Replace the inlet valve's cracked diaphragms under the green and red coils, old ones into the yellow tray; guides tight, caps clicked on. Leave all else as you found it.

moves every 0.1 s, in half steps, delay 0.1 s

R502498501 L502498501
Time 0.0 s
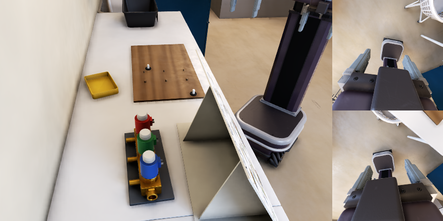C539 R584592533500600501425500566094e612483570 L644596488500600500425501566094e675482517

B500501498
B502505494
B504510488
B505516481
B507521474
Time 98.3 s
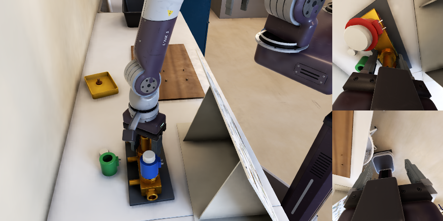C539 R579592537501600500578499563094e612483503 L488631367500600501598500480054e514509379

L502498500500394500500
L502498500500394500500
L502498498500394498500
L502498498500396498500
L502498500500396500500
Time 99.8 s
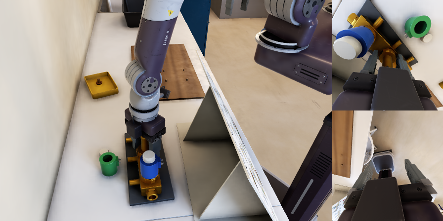C539 R579592537501600500578499563094e612483503 L488631367500600500415500553054e514509379

L502498500500400500500
L502498500500408500500
L502498500500432500500
L504498498500456500480
hold
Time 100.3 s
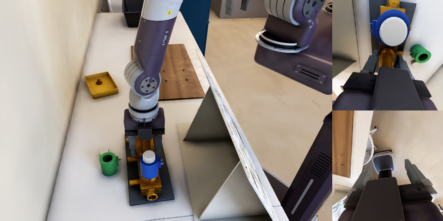C539 R579592537501600500578499563094e612483503 L488631367500600500401500485046e514509379

L502496500500502500500
L502496500500530500500
L502496500500556502500
L502498500500582502500
L502498500500598502500
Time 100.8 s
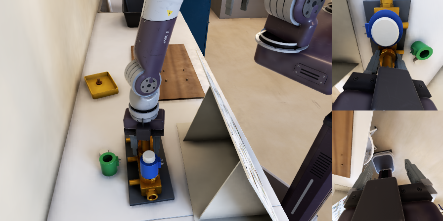C539 R579592537501600500578499563094e612483503 L488631367500600500402500519044e514509379

L502498500500606502500
L502498500500606500500
L502498500502606500500
L502498500502606500500
L502498500500606502500
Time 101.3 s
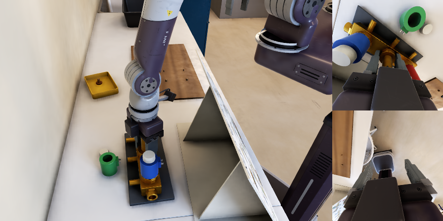C539 R579592537501600500578499563094e612483503 L488631367500600500468500595044e514510379

L502498500502606502500
L502498500502606502500
L504498500500608500500
L504498500500606500500
L504498500500606500500
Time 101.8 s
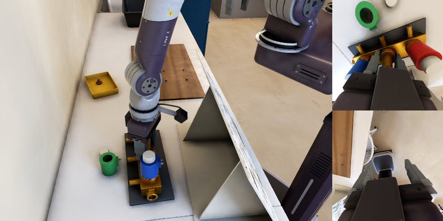C539 R579592537501600500578499563094e612483503 L488631367500600500552500585044e514510379

L502498500500608502500
L502498500500606502500
L502498498500606502500
L502498498500608502500
L502498498500608502500
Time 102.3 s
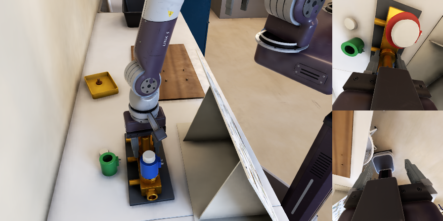C539 R579592537501600500578499563094e612483503 L488631367501600501600499506044e514510379

L502498500500606502500
L502498500500598502500
L502498500502588502500
L502498500502566502500
L502498500502542502500
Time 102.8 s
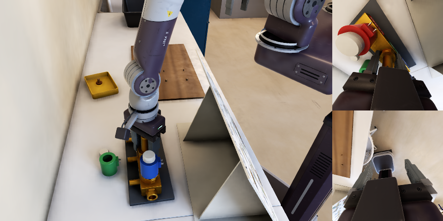C539 R579592537501600500578499563094e612483503 L488631367501600500572500431044e514510379

L502498500500522502500
hold
hold
L502498500502496500514
L502498500502490500510
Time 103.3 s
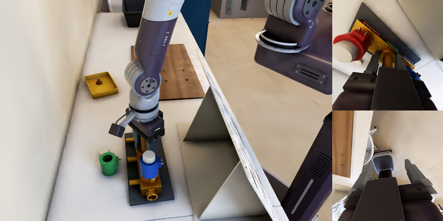C539 R579592537501600500578499563094e612483503 L488631367500600500566500424044e515510379

L502498500500470500500
L502498498500444500500
L502496500500418500500
L502496500500402500500
L502498500500396500500
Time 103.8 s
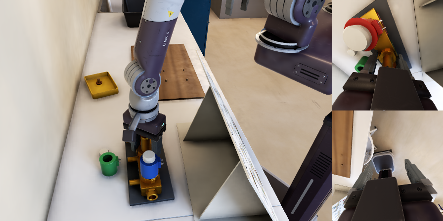C539 R579592537501600500578499563094e612483503 L488631367500600501598500480054e515510379

L504498498500396500500
L504498500500394500500
L502498500500394500500
L502498500500396498500
L502498500500394498500
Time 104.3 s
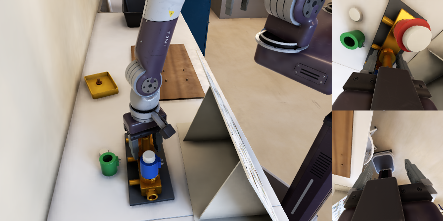C539 R579592537501600500578499563094e612483503 L488631367500600500579500561054e515510379

L502498500500394500500
L502498500500394500500
L502498498500394500500
L502498498500396500500
L502498500500396500500
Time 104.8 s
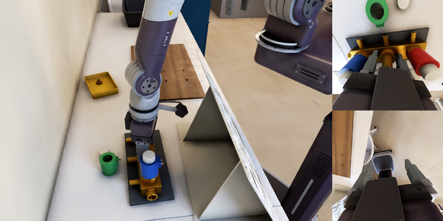C539 R579592537501600500578499563094e612483503 L488631367500600500495500600054e514510379

L502498500500394500500
L502498500500394500500
L502496500502394500500
L504496500502394500500
L504498498500394500500
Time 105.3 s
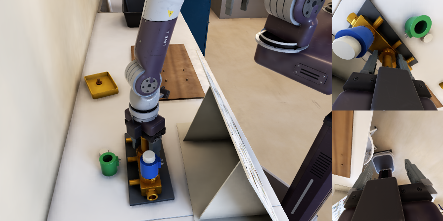C539 R579592537501600500578499563094e612483503 L488631367500600500415500553054e514510379

L502498498500400498500
L502498500500410500500
L502498500500430500500
L502498500500456500480
hold
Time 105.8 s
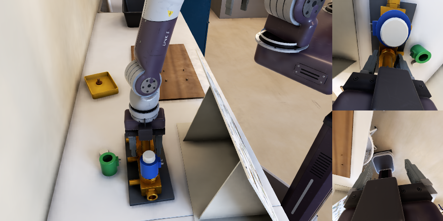C539 R579592537501600500578499563094e612483503 L488631367500600500401500483044e514510379

L502498500500502500500
L502498500500530500500
L502498500500556500500
L502498500500582502500
L502498500500598502500
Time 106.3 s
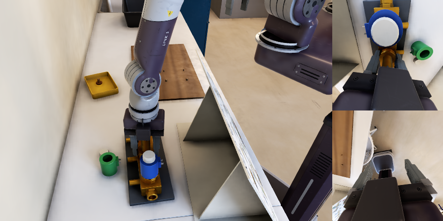C539 R579592537501600500578499563094e612483503 L488631367500600500402500519044e514510379

Re500502500 L502498500500604502500e495498495
L502498500502606500500
L502498500502608500500
L502498500500606502500
L502498500500606502500
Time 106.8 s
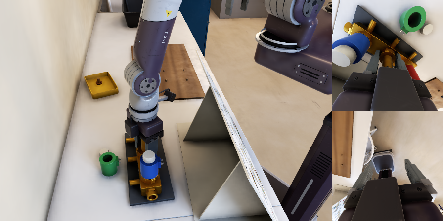C539 R579592537501600500578499563094e612484503 L488631367500600500459500591044e514509379

L502498500502606502500
L502498500502606500500
L502498500500608500500
L504498500500606500500
L502498500500606502500
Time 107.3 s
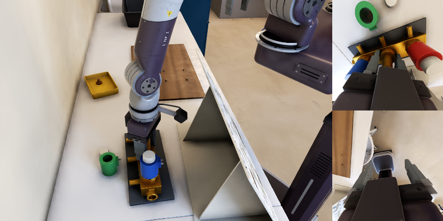C539 R579592537501600500578499563094e612484503 L488631367500600500552500585044e514510379

L502498500500606502500
L502498500500606502500
L502498498500608502500
L502498498500606502500
L502498498500606502500
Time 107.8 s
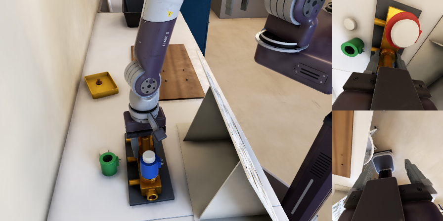C539 R579592537501600500578499563094e612484503 L488631367500600501600499505044e514510379

L502498500500604502500
L502498500500600502500
L502498500502588502500
L502498500502566502500
L502498500502544502500
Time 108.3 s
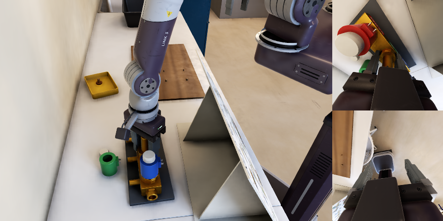C539 R579592537501600500578499563094e612484503 L488631367501600500572500431044e514510379

L502498500500522502500
hold
hold
L502498500502498500514
L502498500502490500510
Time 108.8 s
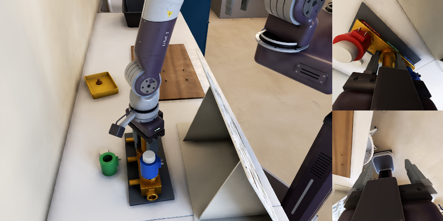C539 R579592537501600500578499563094e612484503 L488631367500600500565500424044e514510379

L502498500500468500500
L502498500500444500500
L502498500500420500500
L504498498500402500500
L504498498500394500500
